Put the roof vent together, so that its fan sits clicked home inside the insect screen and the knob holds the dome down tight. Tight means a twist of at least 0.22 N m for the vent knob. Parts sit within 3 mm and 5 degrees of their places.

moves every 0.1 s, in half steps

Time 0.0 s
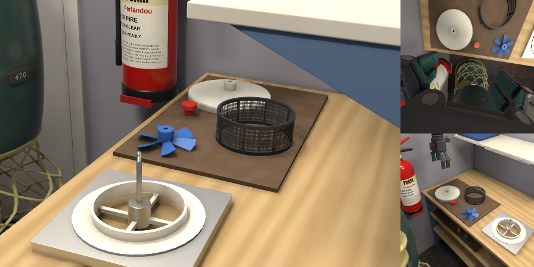C525 R495541544500600500450500413112e385447509

R500500500500500500460
R499506493500500500460e503500484
R497516483500500500460e510502459
R494532466500500500471e520508423
R493548448e527516389
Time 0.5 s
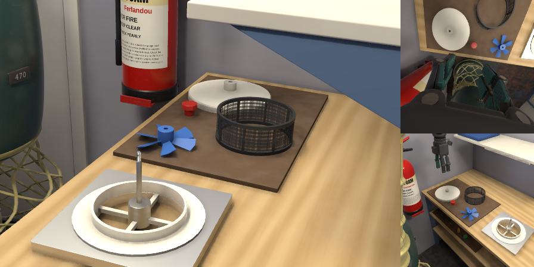C525 R494546539500600500450500413061e388447500

R493562435e536526371
R492570432e529526390
R492570432e518520429
R493568435e510514454
R493568430e509512462
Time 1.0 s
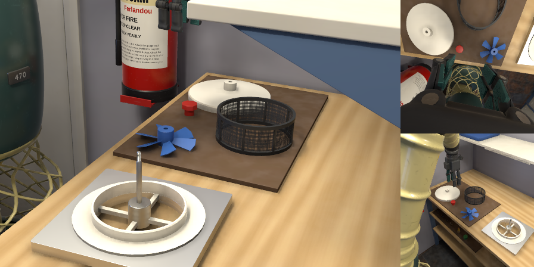C525 R492565520500600500450500413061e394453475

R492570428e509514462
R489568429e509514462
R486570430e510516465
R489570433e513516466
R491574434e517520468
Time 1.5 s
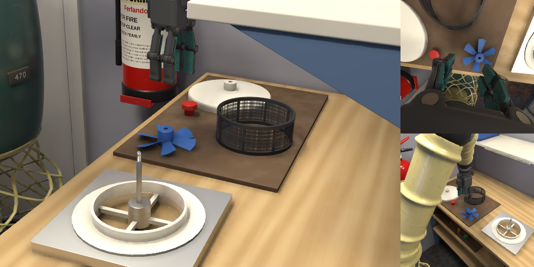C525 R489585500500600501450501413061e397458464

R495570445e523520475
R498564462
R498552477
R497536492
R496520498
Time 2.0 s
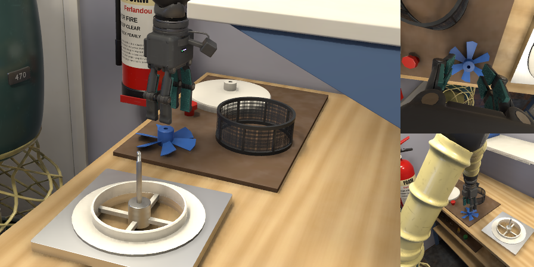C525 R488599493500600500450500413061e403462460

R497508501
hold
hold
R494510499
R490522498
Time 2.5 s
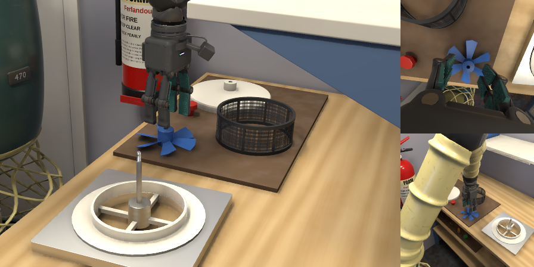C525 R487601492500600500450500413061e404462461

R490532498
R495534497500500500488
R498528499
R499518502e512508497
R499508502
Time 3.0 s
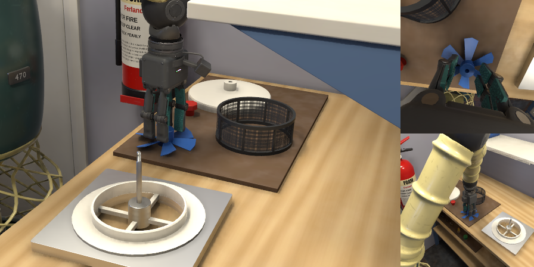C525 R486608492500600500450500413049e408464461

hold
R500500500
R500500500500500500460
R500500500500500500460
R499500502500500500460
R499500502500500500470
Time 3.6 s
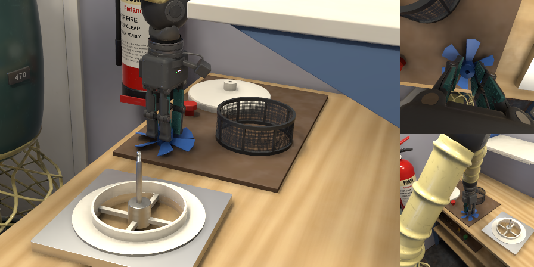C525 R486608492500600500450500413029e408464461

hold
hold
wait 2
R498484499
R498464495
R497438474
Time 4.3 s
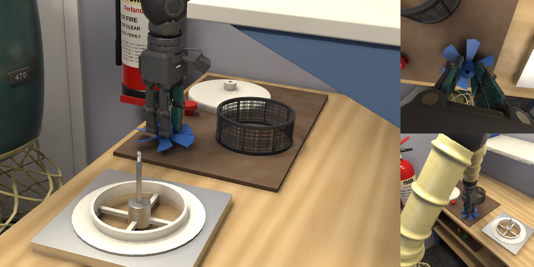C525 R486605492500600500450500413028e405463461

R495424449
R493428424e431494444
R494440409e436502439
R493450402e440506444
R492454399e444508450
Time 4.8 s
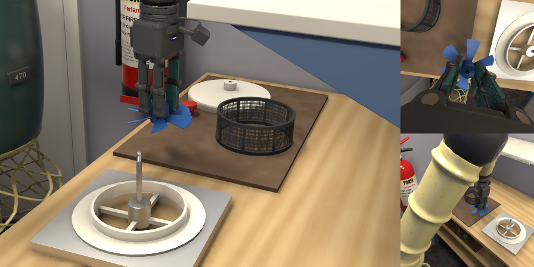C525 R484587471500600501450501413028e387462446

R490456398e447508453
R488458397e449510454
R488460397e453512458
R491458396e456514462
R493462402e462516467
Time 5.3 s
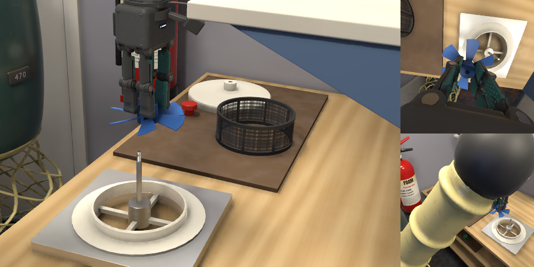C525 R481576446500600501450501413028e373465433

R495468412e471514471
R495494434e487514476
R496522456
R498534479
R501530494
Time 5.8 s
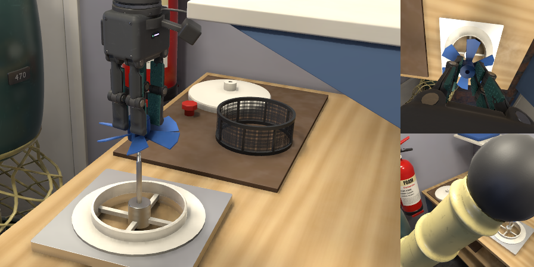C525 R480575427500600501450500413028e370469427

R500518500
hold
hold
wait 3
R501500498
R502502496
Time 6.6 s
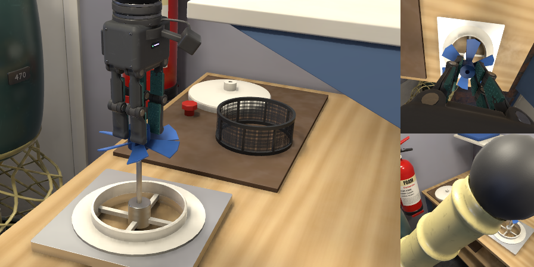C525 R480578426500600500450500413028e371470426

R502506496
R503510499
R502510501
R499510502
R499510502
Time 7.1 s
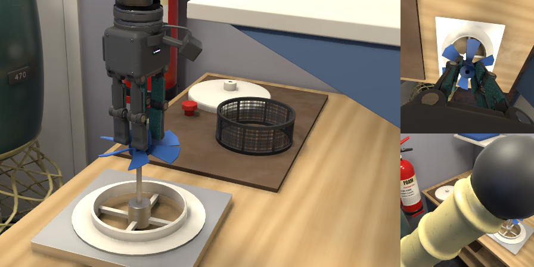C525 R480580426500600500450500413028e372470426

hold
hold
hold
hold
R502514501
R502530501
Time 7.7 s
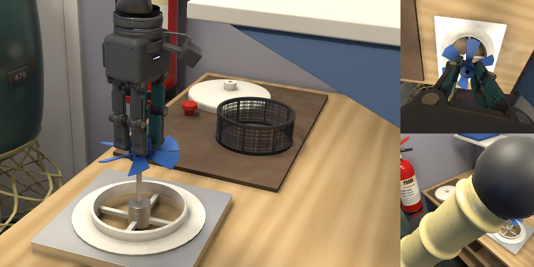C525 R480583426500600500450500413028e373470426

R500546500e517514488
R501556503e518518484
R501558503e521516488
R501552503e524514491
R503538503e519510493
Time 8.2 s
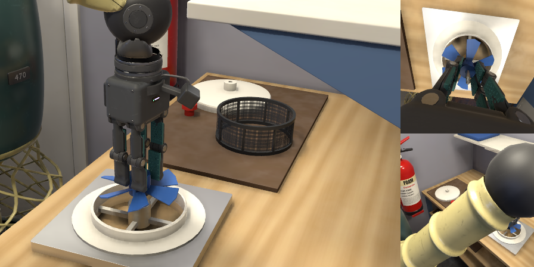C525 R480597426500600500450500413028e379474423

R501526503
R503520503
R503516503
hold
hold
R503506503
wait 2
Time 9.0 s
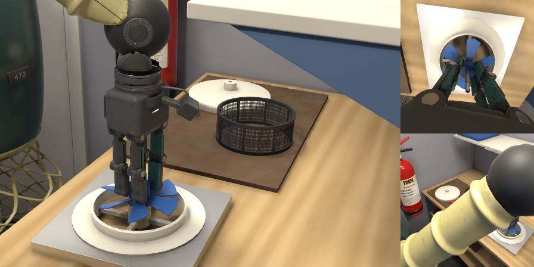C525 R480601426500600500450499413028e381475423

R503502503
R503498503
hold
hold
hold
R502500501500500500500
hold
hold
hold
R500500500
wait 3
R500500500500500500515
hold
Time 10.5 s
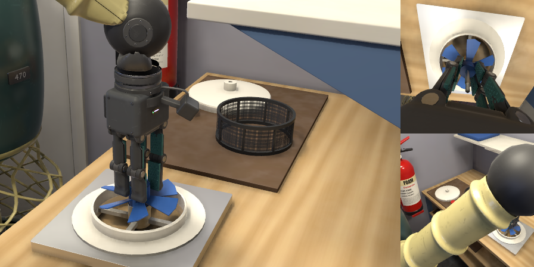C525 R480601426500600500450500413033e381475423

hold
hold
R501494503500500500510
R503480503
R503458503
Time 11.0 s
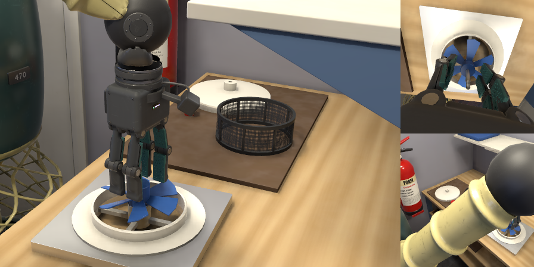C525 R480598426500600500450500413054e380475423

R503430503
R507414510500502500493e467480513
R520416533500500500500
R536434556
R552460577502498501500
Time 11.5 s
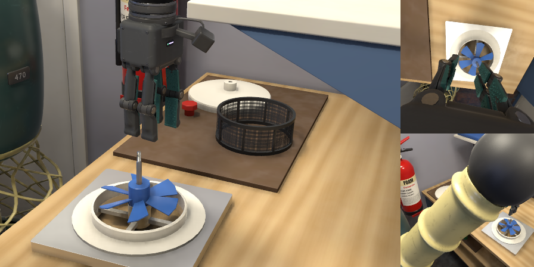C525 R486578435500600500450500413047e376468430

R555484590502496501500e557490539
R557500590500496500500e564494538
R559506591500496500500e569498541
R558512593500496500500e568500543
R555516590501496498500e566504544
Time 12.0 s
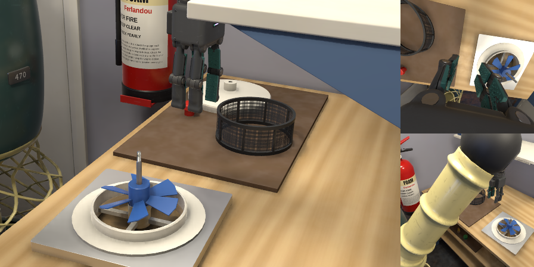C525 R502578460499600499453499412047e394467442

R554514587501496498500e564506543
R556510588501496498500
R558510589501496498500
R558510589501496498500
R556510588503496499500e561516544
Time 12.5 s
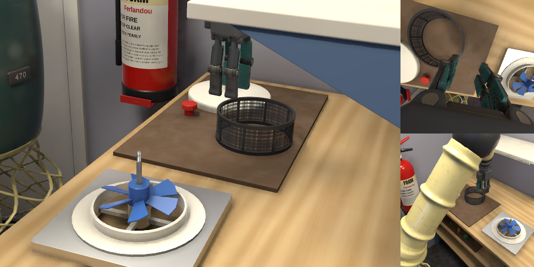C525 R517581484500600500457500410047e412468456

R554514587502496501500e562520542
R556514588500494500500e561522550
R557512590e559524554
R558512589501496498500e558524556
R553516584e556526555
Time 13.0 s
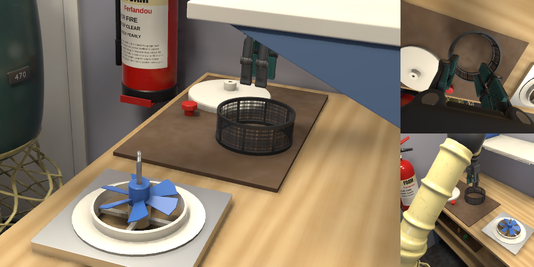C525 R531584506499600500460500408047e429475471

R545530569501498498500e550530545
R533540553e544530534
R518536528
R505526509
R498514499
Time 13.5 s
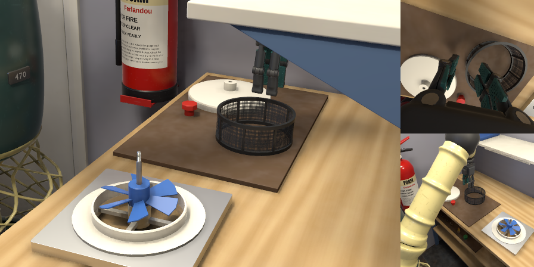C525 R539593518500600500461500408047e439481479

hold
hold
R500500500
R500510500
R501522498
R499532497
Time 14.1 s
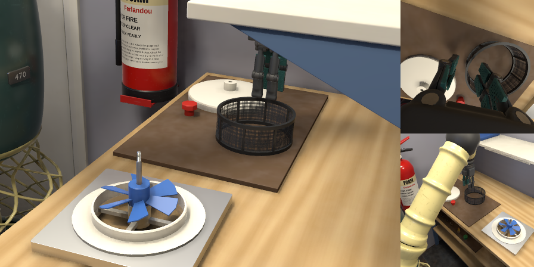C525 R539596518500600500461500408047e440482479

R498534499500500500484
R498526499
R498516499
R500508500
hold
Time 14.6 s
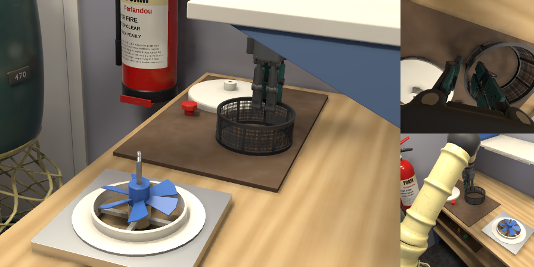C525 R538602518500600500461500408031e442484479

hold
R497498501500500500470
hold
R500500500
hold
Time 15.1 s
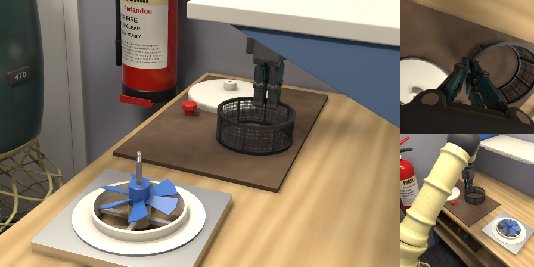C525 R538602518500600500461500408008e442484479

hold
hold
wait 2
R498484499
R495466496e485486491
R484444477e468474479
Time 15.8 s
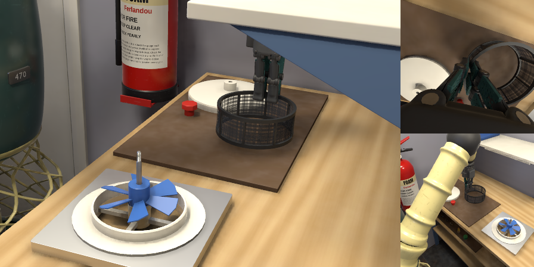C525 R538597517500600500461500408007e440482479

R470436455e452464467
R457440436500502500500e441462455
R449452424e438464449
R448462417499504502500e437470446
R447466414499506502500e436472448
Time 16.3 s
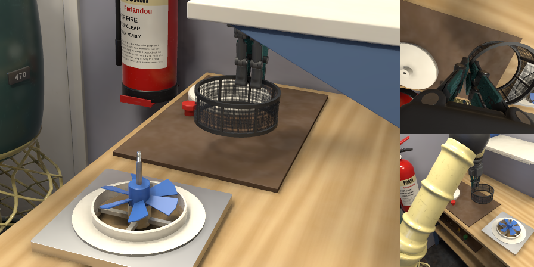C525 R525583497501600500459501409007e424473466

R443464414499506502500e431474448
R443462414499504502500e431476450
R444464412499504502500e431480450
R446466413499506502500e431482453
R444468412499506502500e431486455
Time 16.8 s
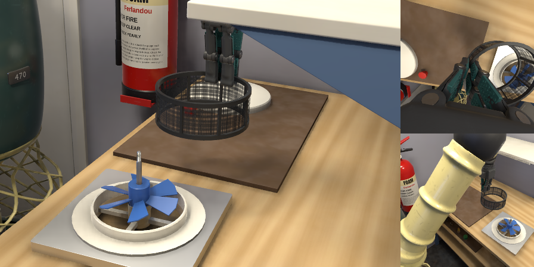C525 R510574474501600501454501411007e405466452

R445466410499504502500e428488456
R444466412499504502500e427492457
R442466411499506502500e426494459
R443474414e429496463
R445486419497504501500e437500464
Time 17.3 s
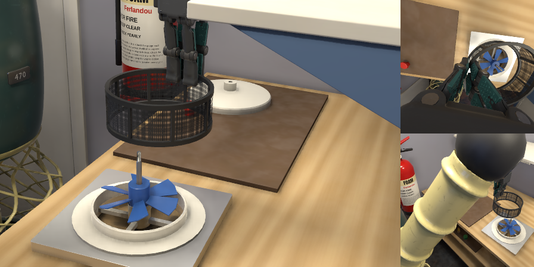C525 R494566450501600501451501413007e384464439

R456512433
R467540452499502502500
R486562474
R496572489
R500558500e522514490
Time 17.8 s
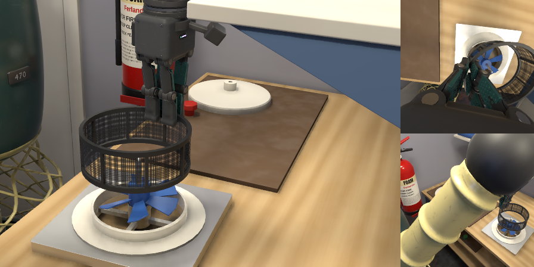C525 R489580440499600500450500413007e381468433

R503534503
R501516503
R501506503
hold
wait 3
R501498503
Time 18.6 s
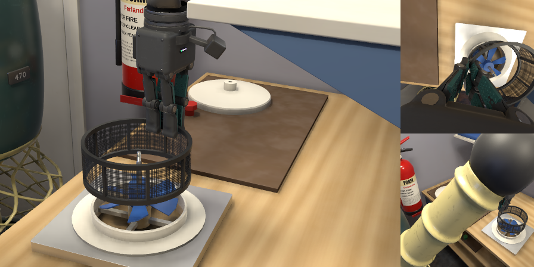C525 R489583441500600500450500414007e383469432

hold
hold
hold
R501510503
R503522503
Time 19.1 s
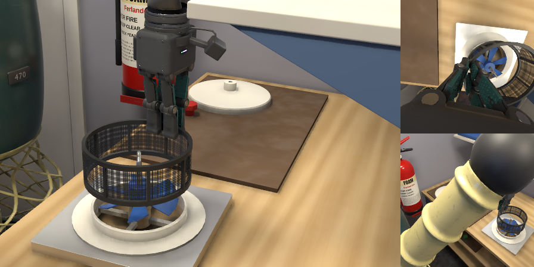C525 R489584441500600500450500414007e384469432

R503536503
R501542503
R499536502
R499526502
R498512504
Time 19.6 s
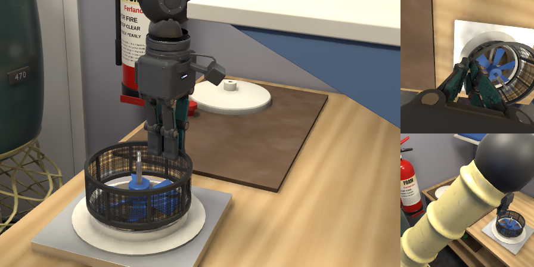C525 R489594442500600500450500414007e388471432

hold
hold
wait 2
R501500498
R503502499
R503506499e501506494
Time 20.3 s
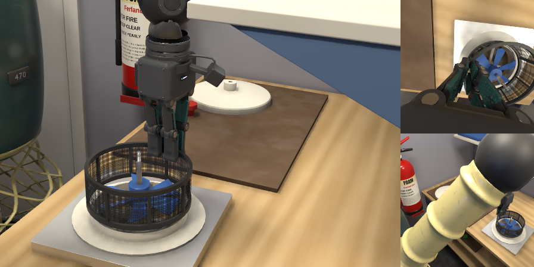C525 R489594442500600500450500414007e389471432

R500510500
R499512502
R499510502
R499510502498500499500
R500510500
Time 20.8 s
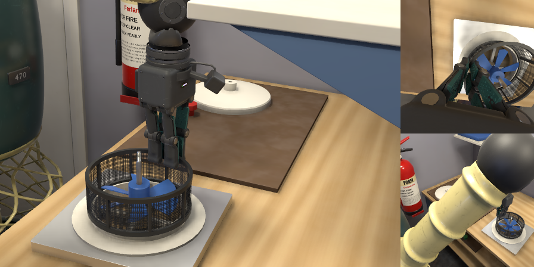C525 R489597442500600500450500414007e390472431

R500510500
R502510501
R502508501
hold
R499500502
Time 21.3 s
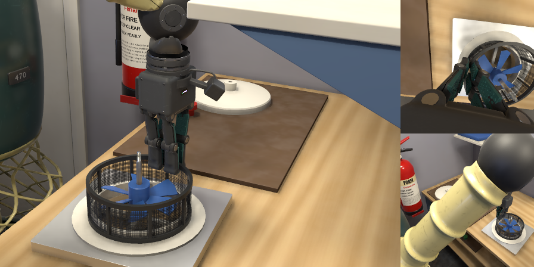C525 R490599442500600500450500414007e391473431

hold
hold
R500500500500500500515
hold
hold
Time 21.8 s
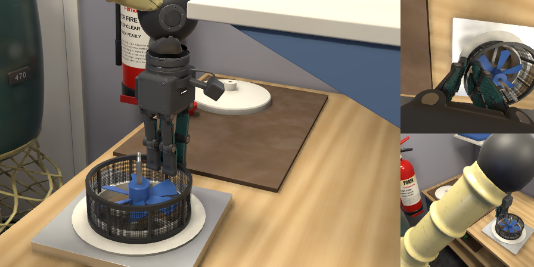C525 R489599442500600500450500413022e391473431

hold
R499490502501500498512
R501476503
R503464517500500500500
R512460541e501486518
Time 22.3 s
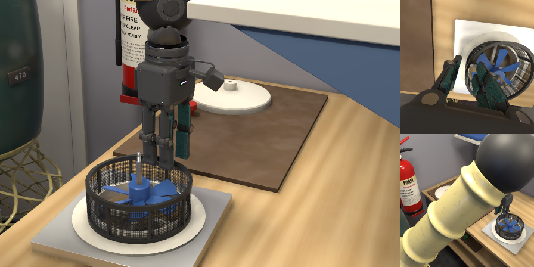C525 R490595443501600500450500414034e389471432

R521468565500500500526
R526486582
R528498597
R528500601e544490551
R526500600e543494549
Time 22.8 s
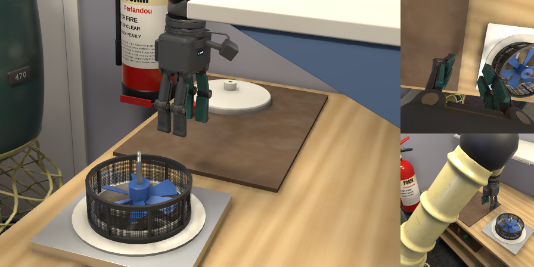C525 R496591466501600500450500414060e398467445

R528498601e545494554
R532498603e545494556
R532498603e546498557
R530498602e546500559
R531498600e543500560
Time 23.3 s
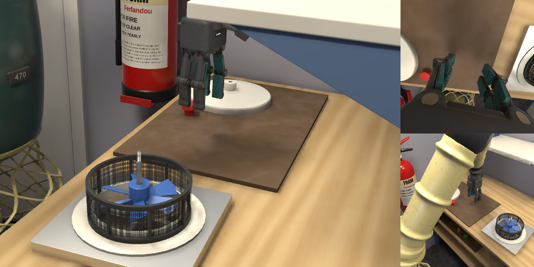C525 R504590494500600499450500414060e410465461

R530496602e541502559
R527496603e538504560
R526496600e538506562
R528500601e539508564
R531502600e539512564
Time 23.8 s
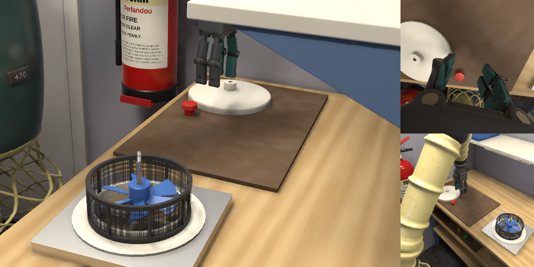C525 R512590522500600500450500414060e421466479

R529500599e537514563
R528500601e535516562
R529500604
R529512590
R522526572e543532526
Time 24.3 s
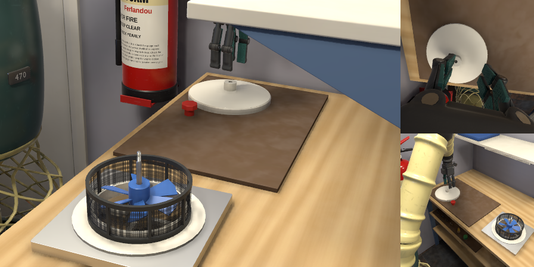C525 R520591550500600500450500414060e431471498

R515534544e541536497
R508532517e527524495
R500522504
hold
R500502500
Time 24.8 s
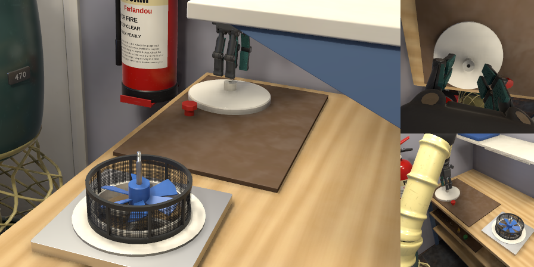C525 R522597556501600500450500414060e437476498

hold
hold
R499510497e510508489
R500522496e518518480
R500532496e522524477
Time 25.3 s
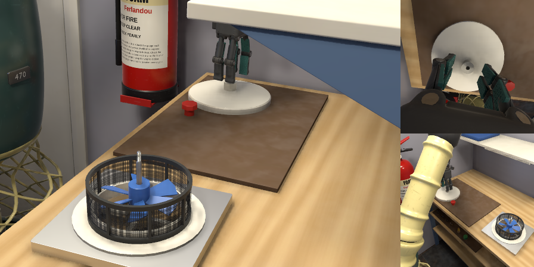C525 R522601555501600500450500414060e439478496

R499532497499500502488e518522484
R498524499e513514495
R500516500500500500500e506506501
R500508500e502502501
hold
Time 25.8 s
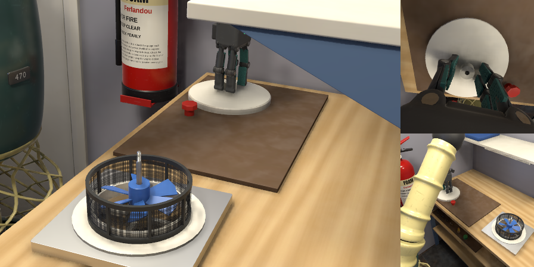C525 R522606555500600500450500414048e442481494

R500500500500500500460
R500500500500500500460
R500500500500500500464
hold
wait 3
R498484499
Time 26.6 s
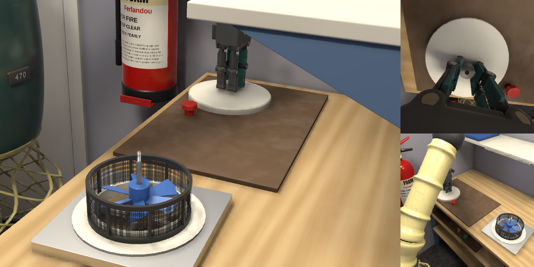C525 R522606555500600500450500414027e442481494

R498466495
R492446474
R483436450
R474446428e452468436
R468462412e452474427
